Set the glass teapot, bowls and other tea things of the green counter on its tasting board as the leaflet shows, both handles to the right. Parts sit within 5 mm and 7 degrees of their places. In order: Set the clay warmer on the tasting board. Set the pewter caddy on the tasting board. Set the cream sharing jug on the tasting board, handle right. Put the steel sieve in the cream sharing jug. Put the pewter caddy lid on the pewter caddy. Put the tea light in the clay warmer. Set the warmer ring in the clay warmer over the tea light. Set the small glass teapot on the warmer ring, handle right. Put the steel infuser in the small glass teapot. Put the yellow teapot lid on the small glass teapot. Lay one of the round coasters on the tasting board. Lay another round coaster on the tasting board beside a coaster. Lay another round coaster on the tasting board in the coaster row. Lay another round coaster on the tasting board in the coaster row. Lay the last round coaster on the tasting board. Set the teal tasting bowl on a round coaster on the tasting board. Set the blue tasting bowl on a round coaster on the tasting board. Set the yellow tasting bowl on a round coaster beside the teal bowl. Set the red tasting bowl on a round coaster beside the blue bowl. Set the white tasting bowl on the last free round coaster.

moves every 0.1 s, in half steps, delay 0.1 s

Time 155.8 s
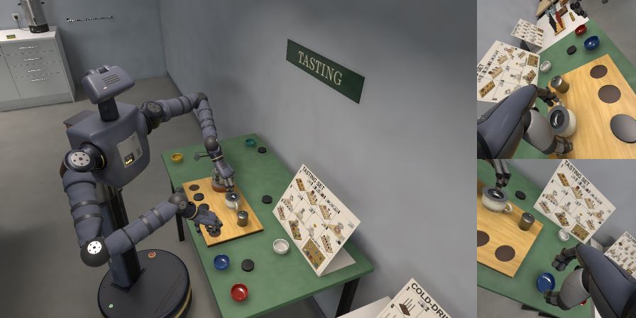C534 R472752494500600500596500529044t515517624i524576625m506576625r490540566l479539559e389711432 L490757576500600500436500576075t515498624i524408626m506409626r490460563l478461557e451685668

L604500527498494501500r500500502e519498484
L602518527500494500500r500500502e524504479
L598534527500494500500l500500501
L594546524500494500500
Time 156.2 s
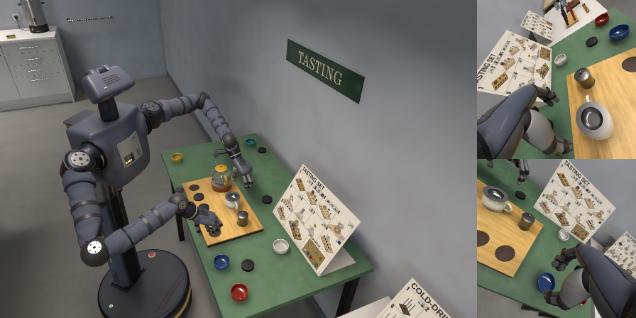C534 R472752494500600500596500529044t515517624i524576625m506576625r490540566l479539559e389711432 L514762582499600500432500573075t515498624i524408626m506409626r490460566l479461559e456686664

L592552525500494500500
L592554523499494498500
L592556523501494497500
L585554523501494497500
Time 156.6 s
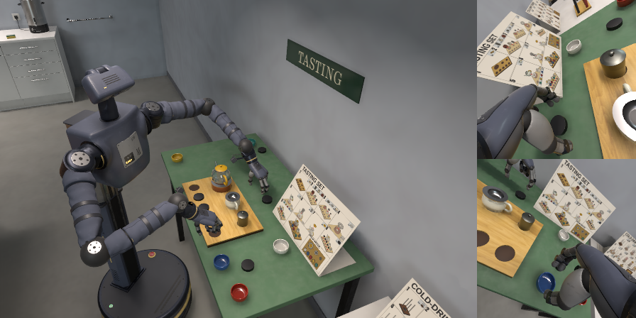C534 R472752494500600500596500529044t515517624i524576625m506576625r490540566l479539559e389711432 L532772587499600500429500571075t515498624i524408626m506409626r490460566l478461559e463692654

L561552516
L532550511502496499500
L512530504
L501510502499500498500
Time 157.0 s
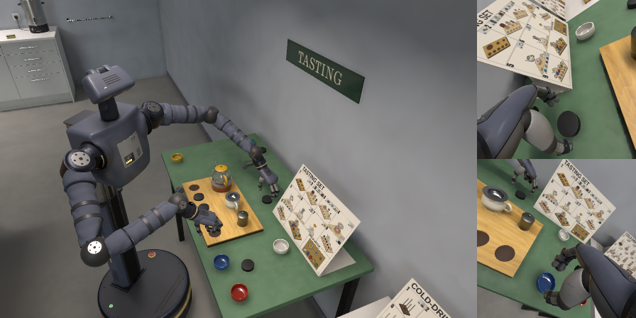C534 R472752494500600500596500529044t515517624i524576625m506576625r490540566l479539559e389711432 L541781589499600500427499569075t515498624i524408626m506409626r490460566l478461559e466698647

hold
hold
L502518499
L502538499
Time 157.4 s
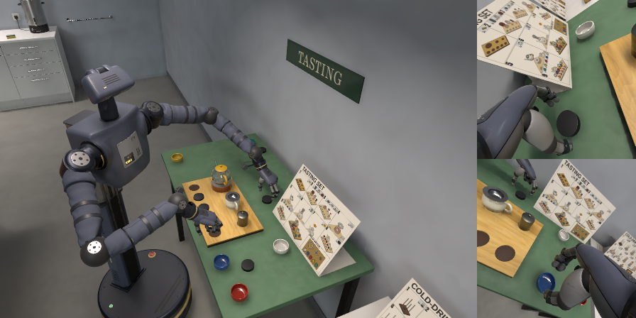C534 R472752494500600500596500529044t515517624i524576625m506576625r490540566l479539559e389711432 L541783589500600500428500569075t515498624i524408626m506409626r490460566l478461559e466699647

L500542500e506518482
L500534500
L500518500
hold
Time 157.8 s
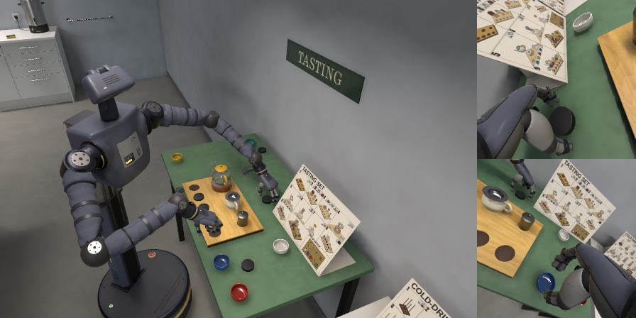C534 R472752494500600500596500529044t515517624i524576625m506576625r490540566l479539559e389711432 L541790589500600500428500569075t515498624i524408626m506409626r490460566l478461559e467702644

hold
Lt500496500i500503500m500504500
Lt500488500i500511500m500512500
Lt500488500i500511500m500512500
Lt500489500i500511500m500512500
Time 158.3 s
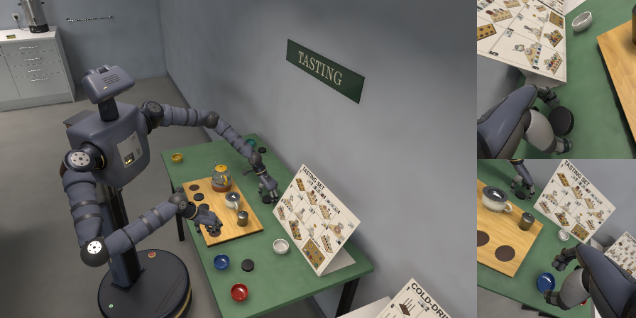C534 R472752494500600500596500529044t515517624i524576625m506576625r490540566l479539559e389711432 L541790589500600500428500569060t515491624i524415626m506417626r490460566l478461559e467702644

Lt500491500i500505500m500506500
Lt500502500i500505500m500500499
Lt500498500i500502500m500503499
Lt500490499i499505499m500507498r500500498l501500498
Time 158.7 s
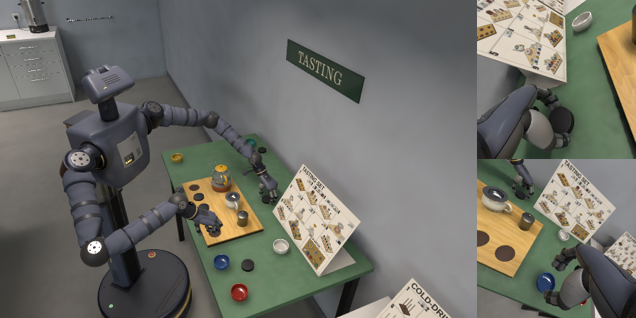C534 R472752494500600500596500529044t515517624i524576625m506576625r490540566l479539559e389711432 L541790589500600500428500569052t515488625i524422626m506421626r490460566l478461559e467702644

Lt501481498i499507499m500510498r500500497
Lt501480497i499508499l501500497
Lt501479497i499509499m500511498r500500497
Lr500500497l500500498
L500498500r500500497l500500498
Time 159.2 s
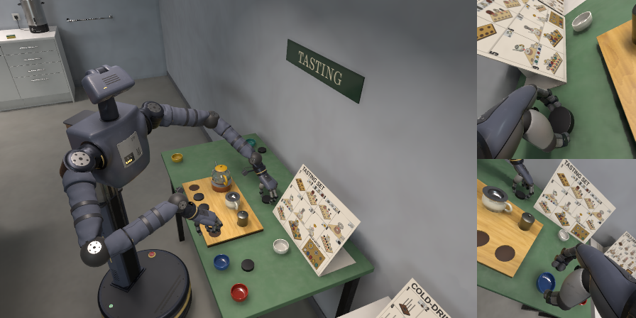C534 R472752494500600500596500529044t515517624i524576625m506576625r490540566l479539559e389711432 L541790589500600500428500569049t515486625i524423626m506423626r490460562l479461556e467702644

L500484500r500500497l500500498
L500468500
L500460500m500511497r500499497l500499498
L498460501
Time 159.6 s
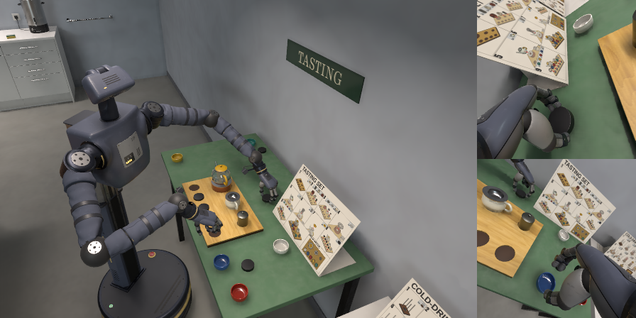C534 R472752494500600500596500529044t515517624i524576625m506576625r490540566l479539559e389711432 L541786589500600500428500569049t515486625i524423626m506423626r490460559l479460554e467699646

L500472500
Lr499499498l500499498
hold
hold
